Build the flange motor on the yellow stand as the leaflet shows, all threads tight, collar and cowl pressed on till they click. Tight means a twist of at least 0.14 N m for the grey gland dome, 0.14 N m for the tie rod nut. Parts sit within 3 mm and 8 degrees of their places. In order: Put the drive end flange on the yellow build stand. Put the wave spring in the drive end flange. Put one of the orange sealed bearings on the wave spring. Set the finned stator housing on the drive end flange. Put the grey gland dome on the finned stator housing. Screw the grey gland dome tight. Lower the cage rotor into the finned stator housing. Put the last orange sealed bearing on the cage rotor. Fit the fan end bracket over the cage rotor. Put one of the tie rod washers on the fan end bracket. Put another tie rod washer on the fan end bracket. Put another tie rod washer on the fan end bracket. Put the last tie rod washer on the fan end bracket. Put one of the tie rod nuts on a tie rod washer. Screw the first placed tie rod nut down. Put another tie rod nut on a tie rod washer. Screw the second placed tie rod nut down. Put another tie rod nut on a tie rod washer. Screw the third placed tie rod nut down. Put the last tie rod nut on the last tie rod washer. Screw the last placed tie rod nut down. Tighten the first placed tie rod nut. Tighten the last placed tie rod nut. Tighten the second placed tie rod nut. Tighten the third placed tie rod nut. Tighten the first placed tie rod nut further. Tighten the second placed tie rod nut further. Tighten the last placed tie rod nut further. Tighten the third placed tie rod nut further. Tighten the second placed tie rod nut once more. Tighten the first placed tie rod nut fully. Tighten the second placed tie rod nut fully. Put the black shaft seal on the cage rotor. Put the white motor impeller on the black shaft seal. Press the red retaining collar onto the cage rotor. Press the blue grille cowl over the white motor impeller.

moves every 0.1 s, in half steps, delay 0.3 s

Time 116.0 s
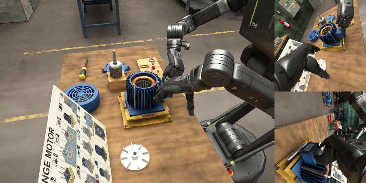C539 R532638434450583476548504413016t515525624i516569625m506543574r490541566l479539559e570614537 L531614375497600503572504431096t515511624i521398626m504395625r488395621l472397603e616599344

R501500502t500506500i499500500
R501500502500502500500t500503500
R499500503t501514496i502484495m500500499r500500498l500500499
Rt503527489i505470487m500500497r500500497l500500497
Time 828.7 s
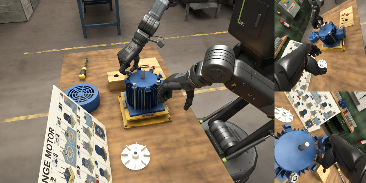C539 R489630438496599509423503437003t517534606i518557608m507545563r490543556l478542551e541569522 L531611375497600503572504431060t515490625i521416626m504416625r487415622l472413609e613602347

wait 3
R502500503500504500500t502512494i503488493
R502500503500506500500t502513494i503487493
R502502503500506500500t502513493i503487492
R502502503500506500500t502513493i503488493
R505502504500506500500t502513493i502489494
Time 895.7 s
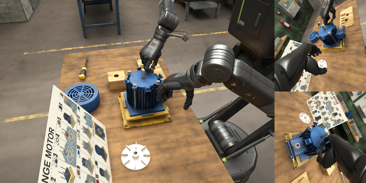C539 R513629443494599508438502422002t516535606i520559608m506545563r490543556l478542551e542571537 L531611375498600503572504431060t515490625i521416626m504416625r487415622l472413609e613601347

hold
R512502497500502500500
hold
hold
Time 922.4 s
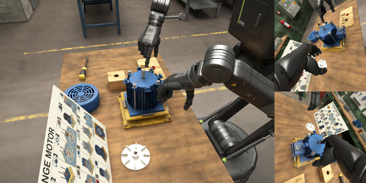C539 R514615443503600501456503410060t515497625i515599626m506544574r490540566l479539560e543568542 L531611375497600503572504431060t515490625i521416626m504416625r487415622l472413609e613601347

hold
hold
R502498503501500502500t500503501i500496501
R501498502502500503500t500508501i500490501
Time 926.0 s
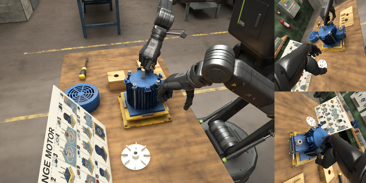C539 R513630443493600507454503411010t518529607i517565608m506543574r490540566l478539560e543573540 L531611375498600503572504431060t515490625i521416626m504416625r487415622l472413609e613602347

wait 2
Rt500505500i501495500
hold
Ri501495500
R504498502498502501500t500500499i500499499
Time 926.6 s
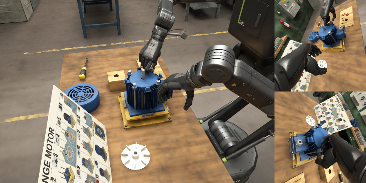C539 R513630443493600507453503412010t518529607i517565608m506543574r490540566l478539560e543573540 L531611375498600503572504431060t515490625i521416626m504416625r487415622l472413609e613602347

Rt500502498i500497498m500500497r500500497l501500498
R502498503500502500500t500503498
Ri500496499m500500497r500500497l501501497
Rt500503499m500500497r500500497
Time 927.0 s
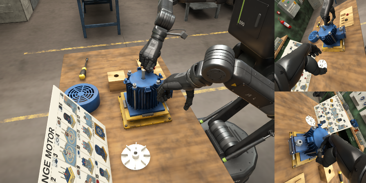C539 R514630443493600507452503412003t518534606i518561608m506543574r490540566l478539559e543574540 L531611375498600503572504431060t515490625i521416626m504416625r487415622l472413609e613602347

Rm500500497l501500498
Ri501496498m500500497r500500497l500500498
Rt500504498i501495497m500500497l500500498
R502498503500504500500t501506497i502493496m500500497r500501497l500500498
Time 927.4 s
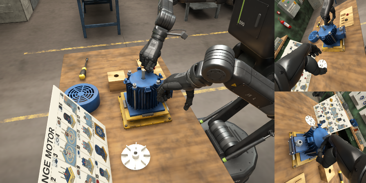C539 R513630443493600507452503412001t518535605i518560607m506543570r490540562l479540556e543573540 L531611375497600503572504431060t515490625i521416626m504416625r487415622l472413609e613602347

R502498503500508500500m500500497r500501497l500501498
R504498502500510500500m500500497l500501498
R504498502500510500500m500501498r500501498l500501498
hold
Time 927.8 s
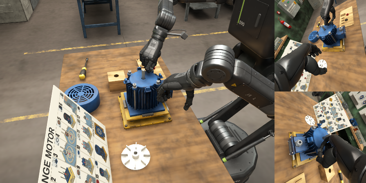C539 R513630443493600507449503414001t518536605i519560607m506543565r490541558l479540553e543573540 L531611375498600503572504431060t515490625i521416626m504416625r487415622l472413609e613602347

Rm500501499r500501499l500501499
hold
hold
R504500502498504501500t501509496i501490495r499501499
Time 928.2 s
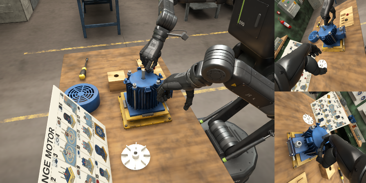C539 R513630443494599508446503416001t518536605i519560607m506545563r490542556l478542551e542574539 L531611375497600503572504431060t515490625i521416626m504416625r487415622l472413609e613602347

R504500502498508501500i501489495e499496494
R504500502500510500500t501510495
R502500503502508499500
R502500503500506500500t502510495i502489494
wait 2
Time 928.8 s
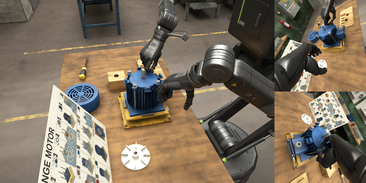C539 R513630443494600507442502419001t517536606i519560607m506545563r490543556l478542551e542573539 L531611375497600503572504431060t515490625i521416626m504416625r487415622l472413609e613601347

hold
R504500502502504499500t502512494i501487493
R504500502502508499500t502513493i501486492
R504500502500510500500
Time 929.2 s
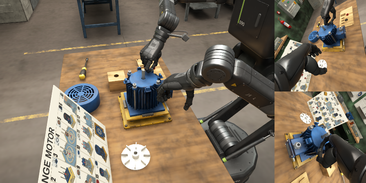C539 R513630443494600507440502420001t517536605i520560607m506545563r490543556l478542551e542573539 L531611375498600503572504431060t515490625i521416626m504416625r487415622l472413609e613601347

R504500502500510500500
Ri500485491
hold
hold
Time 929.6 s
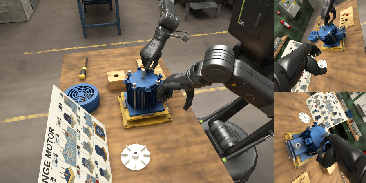C539 R513630444494600508436502424001t518536606i521560608m506545563r490543556l478542551e542573538 L531611375498600503572504431060t515490625i521416626m504416625r487415622l472413609e613601347

R505500501500502500500t503514492i499485491
R505500501500504500500
R505500501500506500500
R504500502500506500500
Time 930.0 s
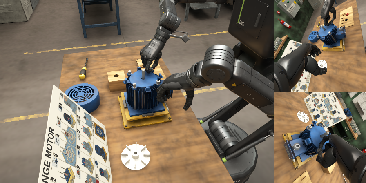C539 R513630444494600508434503425001t518536606i522559608m506545563r490543556l478542551e542573537 L531611375498600503572504431060t515490625i521416626m504416625r487415622l472413609e613601347

hold
hold
R502500503502504499500
R502500503502506499500
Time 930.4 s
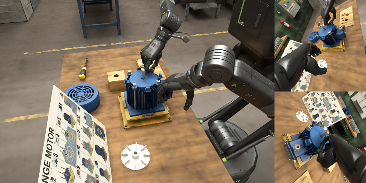C539 R514630443495600508432502427001t516536606i521560608m506545563r489543556l478542551e542573537 L531611375498600503572504431060t515490625i521416626m504416625r487415622l472413609e613601347

R502500503500508500500
R502500503500506500500t506515492
R501500502500504500500
hold
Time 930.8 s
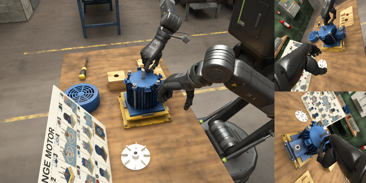C539 R514630443495600509429503429001t516536606i521560608m506545563r489543556l478542551e542573536 L531611375497600503572504431060t515490625i521416626m504416625r487415622l472413609e613601347

hold
hold
R502500503500504500500
R502502503500506500500
R502502503502508499500
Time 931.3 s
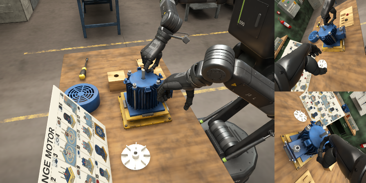C539 R514630443495600508429502430001t517536606i521560608m506545563r489543556l478542551e542574536 L531611375497600503572504431060t515490625i521416626m504416625r487415622l472413609e613601347

R502500503502506499500
hold
hold
R502500503501506502500
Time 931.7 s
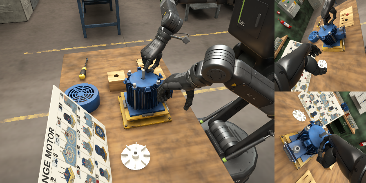C539 R514630444496600509426503433001t517536606i521560608m506545563r489543556l478542551e542574535 L531611375498600503572504431060t515490625i521416626m504416625r487415622l472413609e613601347

R502500503501508502500
R503500505500508500500
R503500505500506500500
hold
hold
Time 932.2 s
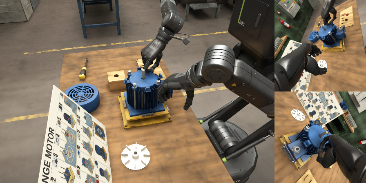C539 R514630444495599509424503435001t517536606i521560608m506545563r489543556l478542551e542574534 L531611375497600503572504431060t515490625i521416626m504416625r487415622l472413609e613601347

R503500505500504500500t507515491
R503500505500506500500
R503500505502508499500
R503502505502508499500
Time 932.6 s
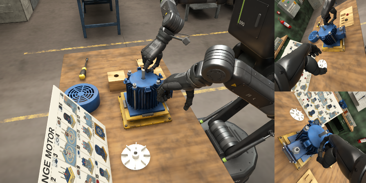C539 R514630444496600509423502436001t517536606i521560608m506545563r489543556l478542551e542574534 L531611375498600503572504431060t515490625i521416626m504416625r487415622l472413609e613601347

hold
hold
R502502503500504500500
R502502503500506500500
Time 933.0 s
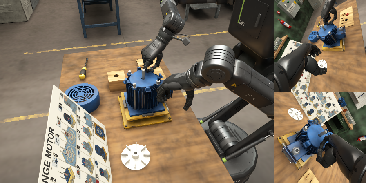C539 R514630444496599509420503440001t519536606i521560608m506545563r489543556l478542551e542574533 L531611375497600503572504431060t515490625i521416626m504416625r487415622l472413609e613601347

R502500503500508500500
R502500503500508500500
hold
hold
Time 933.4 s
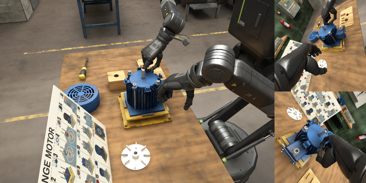C539 R514630444497600509419503442001t519536606i521560608m506545563r489543556l478542551e542574533 L531611375497600503572504431060t515490625i521416626m504416625r487415622l472413609e613601347

R500500504500498500500t503511494i500487492
R500498504500494500500t501504498i500495498
R501498506502492499500t500499500i501500500
R501496506500492500500t499499500i502501500
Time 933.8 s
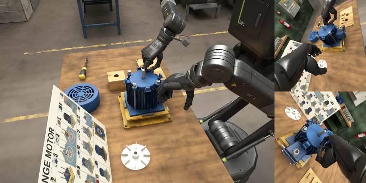C539 R514630444497600509417502444002t520536606i521560608m506545563r489543556l478542551e542574532 L531611375498600503572504431060t515490625i521416626m504416625r487415622l472413609e613601347

R500496504500492500500t499498501i501502500
R500494504500494500500t499495500i500504500m500499502r500499502l501499502
R499488503m500499503e499488503
R500484500t499497500
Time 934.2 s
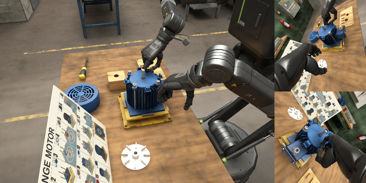C539 R514630444497599510421503439003t520535606i520561608m506545563r490543556l478542551e542574534 L531611375498600503572504431060t515490625i521416626m504416625r487415622l472413609e613601347

Rt499498501i499501500m500500504r500499504l500500502
R503494501i498500500m500500506r500499504
Rt499499500m500500506l501498503
Rt499499500m500500505r500500502l501498503
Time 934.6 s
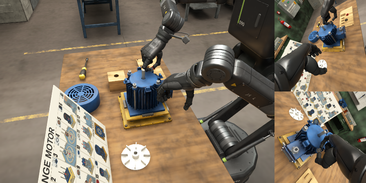C539 R513628444496599510422503437009t519530606i520565608m506544565r490542558l478541553e542572534 L531611375498600503572504431060t515490625i521416626m504416625r487415622l472413609e613602347

R501494502i499500500m500500503r500500502l501499503
R501478502m500500502r500500502l501499503
R502458499t499500500r500500502l500500502
R503446494498496501500r500500502l500500502
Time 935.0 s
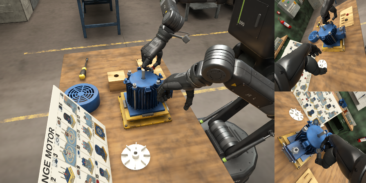C539 R514628444496599510422503437010t518529606i518565608m506543573r490541562l478539557e542572534 L531611375497600503572504431060t515490625i521416626m504416625r487415622l472413609e613602347

R505450485500490500500r500500502
R511464466500480500500
R515482445500470500500e497488463
R518494423500460500500
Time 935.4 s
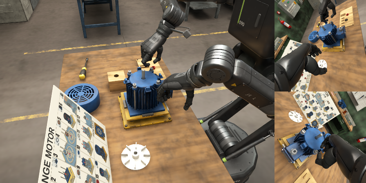C539 R514620443496600509423503436010t517529607i518565608m506543574r490541565l478539559e541568533 L531611375497600503572504431060t515490625i521416626m504416625r487415622l472413609e613602347

R520498410500452500500
R517506421498458501500
R512512440498468501500
R508526465498480501500
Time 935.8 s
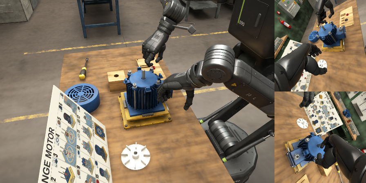C539 R517617430494599509440503420010t517529607i518565608m506543574r490541566l478539560e541567523 L531611375498600503572504431060t515490625i521416626m504416625r487415622l472413609e613601347

R506538487497490499500
R504544500e501520497
R502538503e501516497
R502520503
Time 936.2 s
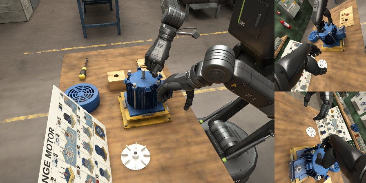C539 R519621418492599507458503409010t517529607i518565608m506543574r490541566l478539560e541571517 L531611375498600503572504431060t515490625i521416626m504416625r487415622l472413609e613601347

R504508502
hold
hold
hold
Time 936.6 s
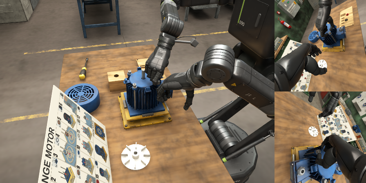C539 R519627418493600506458503409010t517529607i518565608m506543574r490541566l478539560e541573517 L531611375497600503572504431060t515490625i521416626m504416625r487415622l472413609e613601347

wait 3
R503504505501496502500
R504510507501492502500
R504510507500496500500
R502504503
hold
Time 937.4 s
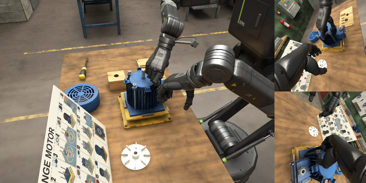C539 R519628418492599507460503409010t517529607i518565608m506543574r490541566l478539560e541574518 L531611375497600503572504431060t515490625i521416626m504416625r487415622l472413609e613601347

hold
hold
hold
R502498503
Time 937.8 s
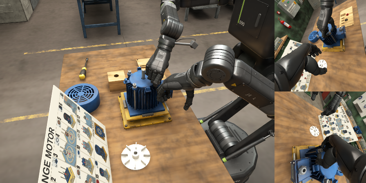C539 R519630419492600506461503408010t517529607i518565608m506543574r490541566l478539560e541575518 L531611375497600503572504431060t515490625i521416626m504416625r487415622l472413609e613601347

hold
hold
hold
R500498504
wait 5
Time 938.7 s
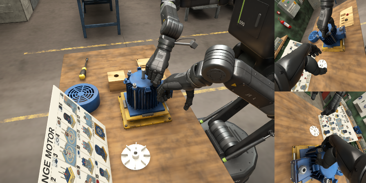C539 R519630419492600506461503408010t517529607i518565608m506543574r490541566l478539560e541575518 L531611375497600503572504431060t515490625i521416626m504416625r487415622l472413609e613601347

R501498502500502500500t500505500i500495500
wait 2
R502498503500502500500t500499500i500498499
R501498502t501499499i501497498m500500499r500500499l501500499
Rt501501498i501495497m500500497r500500497l501500497
hold
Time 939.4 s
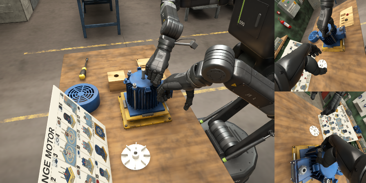C539 R519630419493600507459503409004t517533607i518561609m506543574r490540566l478539560e541575518 L531611375498600503572504431060t515490625i521416626m504416625r487415622l472413609e613601347

Rt500503499i501495498m500500497r500500497l501500497
Rt500503499m500500497r500500497l501501497
Ri501495498m500500497
R502498503500502500500t500503499i501494498m500500497r500500497l500500498
R503498505500504500500t500505498i501492496m500500497r500501497l500500498
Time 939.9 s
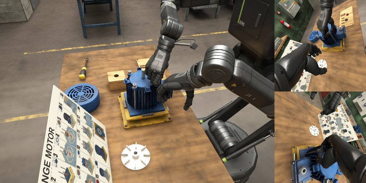C539 R519630419493599507459503409002t518534605i518560607m506543571r490540563l479539557e541575518 L531611375498600503572504431060t515490625i521416626m504416625r487415622l472413609e613601347

R503500505498508501500m500500497l500500498
R503500505498510501500t500506498i501491496m500500497r500501498l500501498
R503498505500510500500r500501498
Rm500501498l500501499
